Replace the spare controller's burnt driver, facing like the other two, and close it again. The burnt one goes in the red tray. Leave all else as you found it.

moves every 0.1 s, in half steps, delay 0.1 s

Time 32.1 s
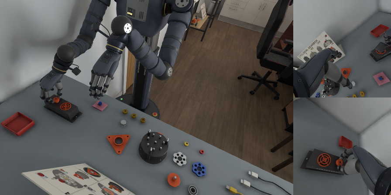C545 R410651388500600502432501427017t515536625i523568626m505567626r490541564l478539558e422626482 L471608371500600500544500590096t515512623i521394624m504394625r487393622l472396602e533616415

hold
hold
hold
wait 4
R502500488499494502500e492494497
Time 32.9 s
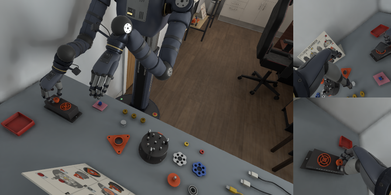C545 R410651388500600502432501427013t515536625i523568626m504560626r490541564l478539558e422626482 L471608371500600500544500590096t515512623i521394624m504394625r487393622l472396602e533616415

R512500483499490502500e487490495
R519500481498486499500e487490494
R525500477498486499500e490492492
R522500478498490499500m501497498
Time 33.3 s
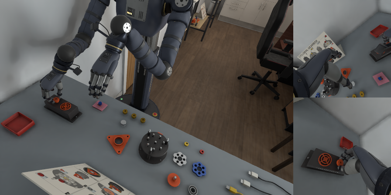C545 R411651387498600503437501422014t512536625i522568626m503562626r490541564l478539558e419624482 L469608372500600500544500590096t515512623i521394624m504394625r487393622l472396602e533616415

Rm502495498
R522500480497494497500m503493497 L507504492
Rm503491496
Rt505516495i501498499m503498499r500499502l501500502
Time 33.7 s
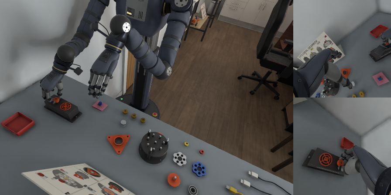C545 R411651387498600502438501422014t510536625i523567625m504563626r490541564l478539558e418624482 L470608372500600500544500590096t515512623i521394624m504394625r487393622l472396602e534616415

R522500480499488497500t506512497i501496499m502495498r500500501l501500500e492494497
R518500483497478497500t507518494i500494498m501492496r500500498l501500498e480492504 L504502493
R513500486497470497500t508524492i499491498m501488495e477492511 L502502494
R511500487498466499500t509526491r500500497l500500497e477494511
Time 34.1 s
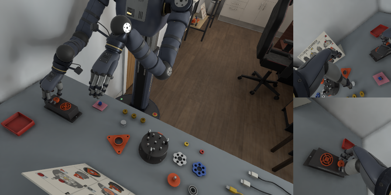C545 R412651386498600502448501415017t508533625i523565624m505564626r490540563l479539557e414623483 L470608371500600500544500590096t515512623i521394624m504394625r487393622l472396602e534616415

R511500487498464499500t509529489i499492498m501487494r500500497l500500498
R509500486497464497500t507530489m501488495l500500498 L502502494
R511500487497476497500t505529490i499493498m501489496r500500497l501501498
R511500487t504529490m500490496l501501498 L502504494
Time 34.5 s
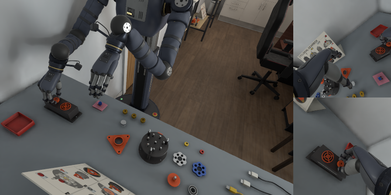C545 R411651386498600502467501405016t511532626i524564625m506563626r491540560l479540554e410622486 L470608371500600500544500590096t515512623i521394624m504394625r487393622l472396602e533616415

Rt505528490i499494498r500501497l500501498
Rt507527491i499496499m500491496l500500498
Rt509525493i500498500r499501498l500501498
Rt510524493m501492497r499501499l500501499e527512495
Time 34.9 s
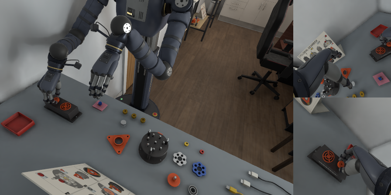C545 R411651386498600502468501405016t506532625i523563624m505563626r491541557l479540552e410622486 L470608371500600500544500590096t515512623i521394624m504394625r487393622l472396602e533616415

Re554524491
R510500489t510523493i499499499m500493497r500502499l500501499e563526488
Rt509521495i499500500m500494498e567524485
Rt509520495e569520483
